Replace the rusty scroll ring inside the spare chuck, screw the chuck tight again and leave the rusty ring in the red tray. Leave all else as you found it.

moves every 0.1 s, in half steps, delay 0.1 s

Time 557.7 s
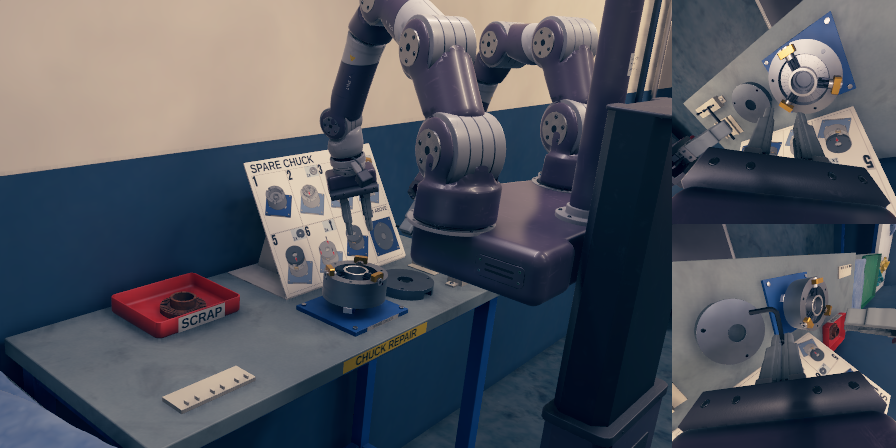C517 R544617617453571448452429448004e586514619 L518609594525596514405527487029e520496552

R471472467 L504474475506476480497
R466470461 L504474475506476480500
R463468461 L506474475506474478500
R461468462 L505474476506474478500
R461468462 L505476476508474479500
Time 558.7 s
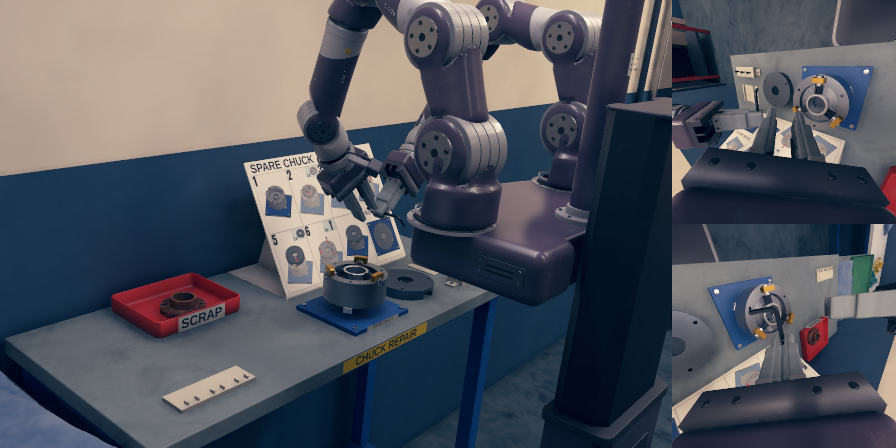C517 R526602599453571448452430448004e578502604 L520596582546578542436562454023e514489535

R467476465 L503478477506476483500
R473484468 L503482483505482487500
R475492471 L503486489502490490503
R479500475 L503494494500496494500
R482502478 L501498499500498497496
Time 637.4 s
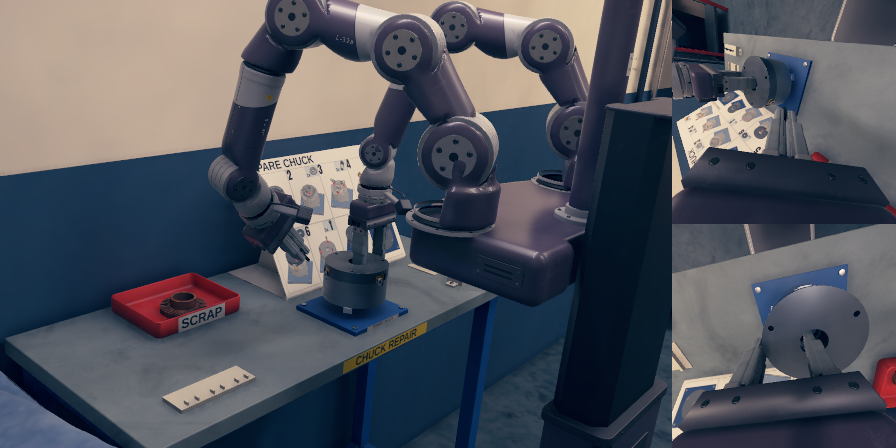C517 R524626593501600500433501426052e553506584 L490610555548571552453571448004e486505517

hold
hold
hold
hold
hold
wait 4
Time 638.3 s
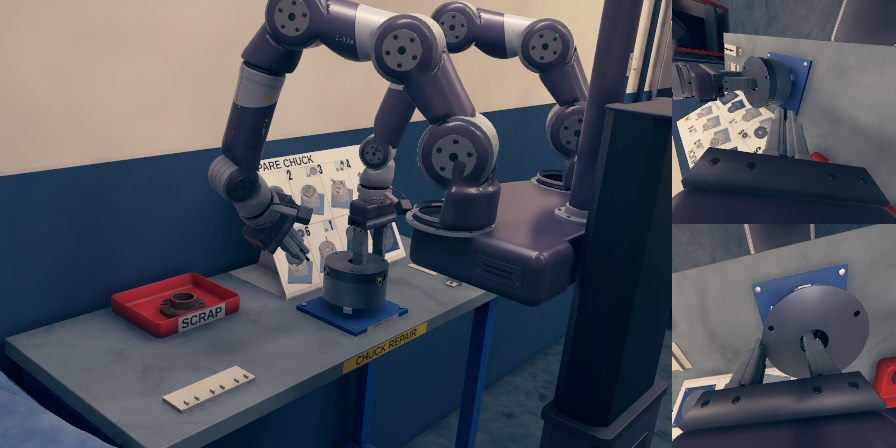C517 R524626593501600500433501426052e553506584 L490610555548571552453571448004e486505517

hold
hold
hold
hold
hold
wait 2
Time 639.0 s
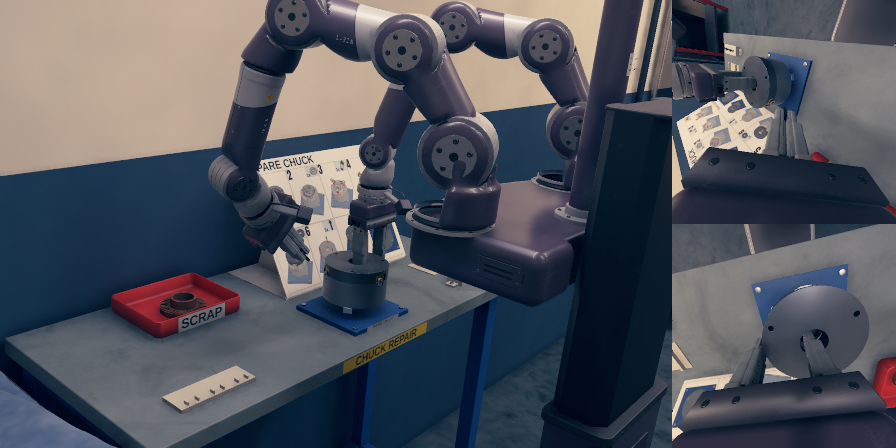C517 R524626593501600500432501426052e553506584 L490610555548571552453571448004e486505517

hold
hold
hold
hold
hold
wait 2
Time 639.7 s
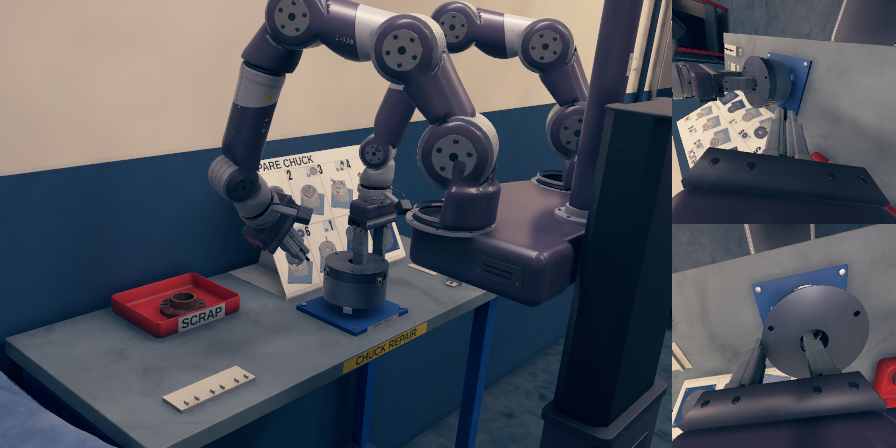C517 R524626593501600500433501426052e553506584 L490610555548571552453571448004e486505517

hold
hold
hold
hold
hold
hold
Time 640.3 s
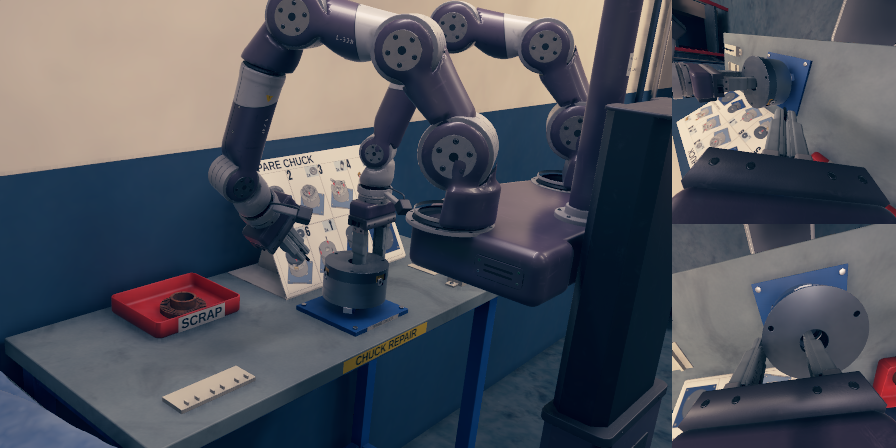C517 R524626593501600500432501426052e554506584 L490610555548571552453571448004e486505517

hold
R503492500
hold
R503494500
R503496500
hold
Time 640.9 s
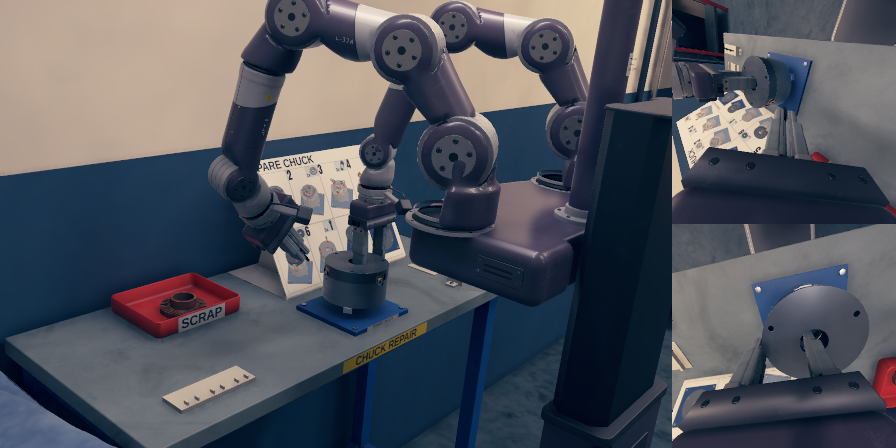C517 R524626593501600500433501426052e554506584 L490610555548571552453571448004e486505517

R503498500
hold
hold
hold
hold
